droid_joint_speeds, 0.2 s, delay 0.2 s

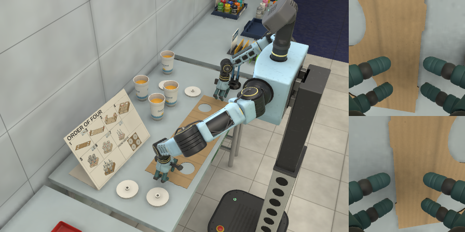R joints 41 67 -81 95 -105 52 118, 382 -324 21, 0 16 -99, -1 99 16, 34, tips 19 -25 110, 19 25 110, -19 25 110, -19 -25 110. L joints 74 64 -123 94 -94 39 121, 382 331 20, 0 -15 -99, 0 99 -15, 33, tips 19 25 110, 19 -25 109, -19 -25 109, -19 25 109. Torso joints 846. Base. Camera -152 1249 1325, 36 -66 -66, -88 -48 0

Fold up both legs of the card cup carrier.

[-0.02, -0.07, -0.01, -0.07, -0.03, -0.03, 0.01, 0.70, 0.000, 0.000, 0.000, 0.000, 0.000, 0.000, 0.000, 0.000, 0.000, 0.000, 0.000, 0.000, -0.06, -0.07, 0.01, -0.08, 0.02, -0.04, -0.01, 0.70, 0.000, 0.000, 0.000, 0.000, 0.000, 0.000, 0.000, 0.000, 0.000, 0.000, 0.000, 0.000, 0.000, 0.000, 0.000, 0.00]
